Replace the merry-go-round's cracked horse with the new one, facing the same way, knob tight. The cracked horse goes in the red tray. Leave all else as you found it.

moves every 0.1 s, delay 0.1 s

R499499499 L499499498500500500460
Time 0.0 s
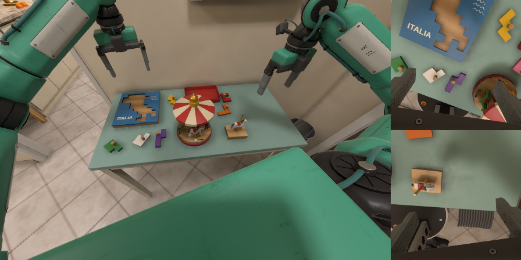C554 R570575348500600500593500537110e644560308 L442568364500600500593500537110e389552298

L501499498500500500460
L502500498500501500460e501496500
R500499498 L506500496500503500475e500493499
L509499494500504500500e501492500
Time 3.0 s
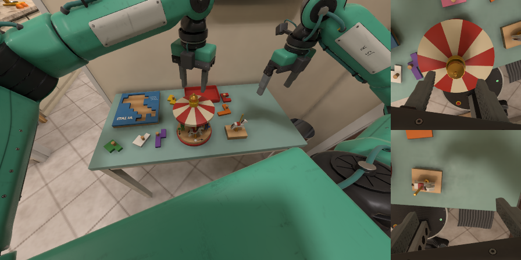C554 R570575348500600500593500537110e644560308 L499570343499600500591501459057e416533306

L498499497
L498498497
hold
hold
L500500499500500500485
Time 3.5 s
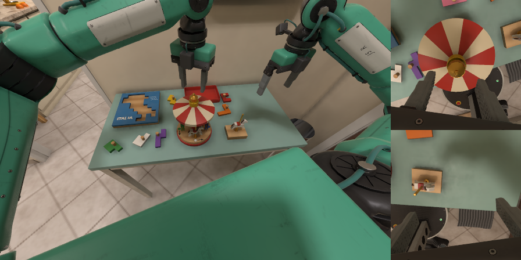C554 R570575348500600500593500537110e644560308 L499569342500600500591501459057e416533306

L500501499
L499503498
L499505498
L499508499
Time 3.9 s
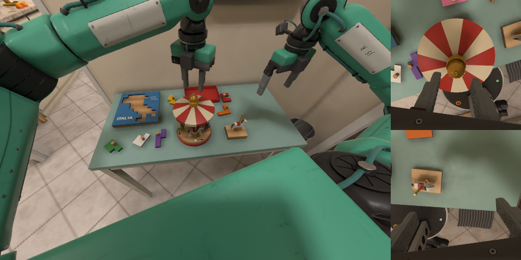C554 R570575348500600500593500537110e644560308 L499570342499600500591501459042e415534306

L500511499
L500513499500501499500
L500514499
L500514499e500505501
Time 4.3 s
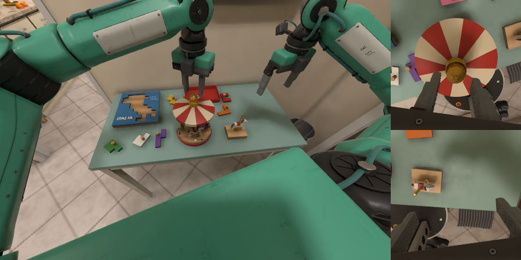C554 R570575348500600500593500537110e644560308 L499576342500600500591500458042e415538307

L500512499
L500509499
L499507499
L499504499
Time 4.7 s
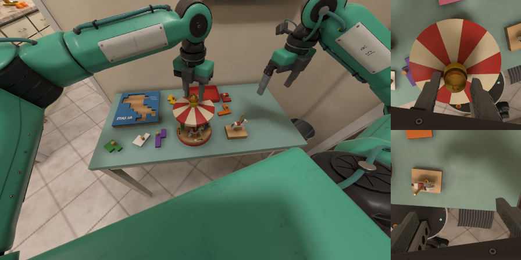C554 R570575348500600500593500537110e644560308 L499581343500600500591500458042e414539307

hold
hold
hold
L499499499501500500460
L499499499501500500460
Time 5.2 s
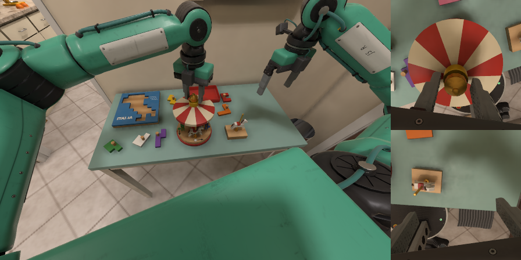C554 R570575348500600500593500537110e644560308 L499582343500600500591500458042e414539307

L500499498500500500462
hold
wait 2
L500499498500499500500
L500498498500496500500
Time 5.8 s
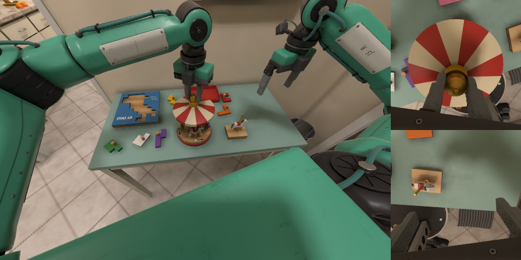C554 R570575348500600500593500537110e644560308 L499582343500600501591500458028e414539307

L500498498500494500500
L500498498500491499500
L500498499500489499500
L500498499500488500500
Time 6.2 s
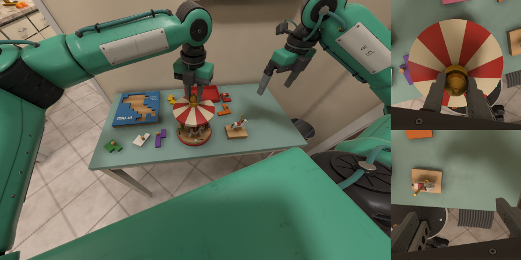C554 R570575348500600500593500537110e644560308 L499582342500600500595500468028e414539307

L500498499500487500500
L499498499500486500500
L499498499500487500500
L499499499501488500500
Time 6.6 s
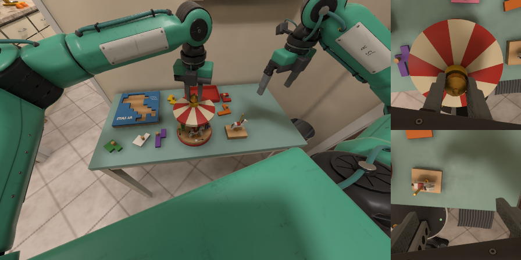C554 R570575348500600500593500537110e644560308 L500582342500600500599500487028e414539307

L499499499501491500500
hold
hold
L499499499500500500506
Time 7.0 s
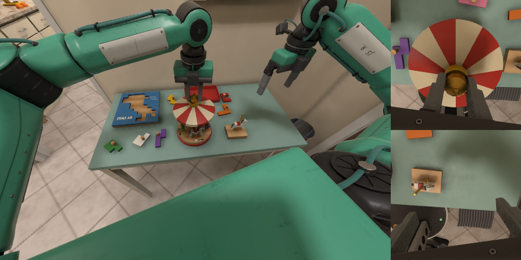C554 R570575348500600500593500537110e644560308 L500582343500600500600500497028e414538307

hold
hold
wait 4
L499499499500496500500
L499499499500487500500
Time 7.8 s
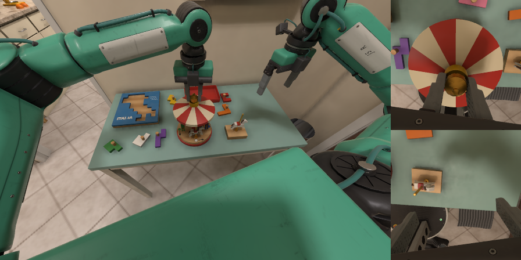C554 R570575348500600500593500537110e643560308 L499582342500600500600500498028e414538307

L500499499500481500500
L500499498500479500500
L500499498500479500500
L500498499500480500500
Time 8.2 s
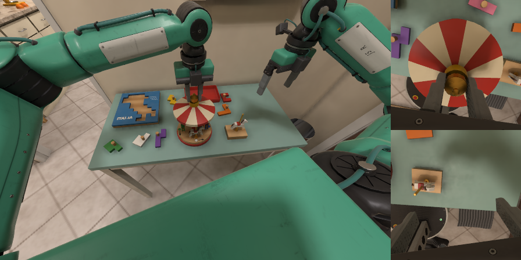C554 R570575348500600500593500537110e644560308 L500582342500600500597500525028e414538307

L500498499500480500500
L500498498500479500500
L499499498501479500500
L499498499501480500500
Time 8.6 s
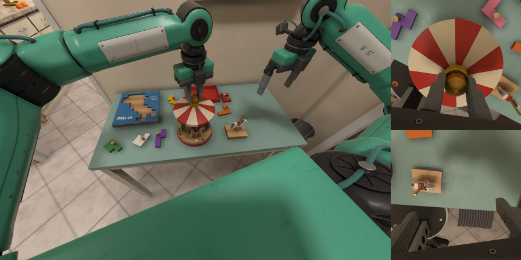C554 R570575348500600500593500537110e644560308 L500582342500600500585500553028e414537306

L499498499500480500500
L499498499500479499500
L499498499500479499500
L500498499500481500500
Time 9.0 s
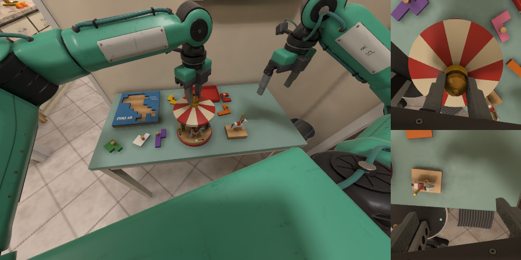C554 R570575348500600500593500537110e644560308 L500582342500600500564500577028e414536306

L500498499500488500500
hold
hold
L499499499501496500500
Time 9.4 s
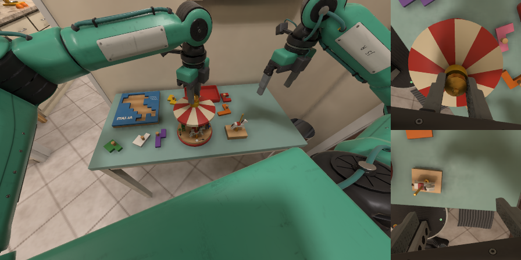C554 R570575348500600500593500537110e644560308 L500581342500600500553500585028e414535306

L499499498501479500500
L499498499500460500500
L500498499500453500500
L500498498500466500500
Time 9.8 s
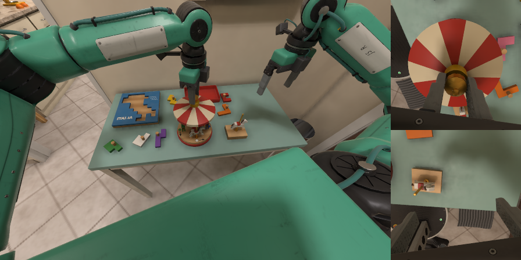C554 R570575348500600500593500537110e644560308 L500581342500600500515500599028e414533306

L500499498500483500500
L500498499500491500500
L500498499500492500500
L499498499500492500500
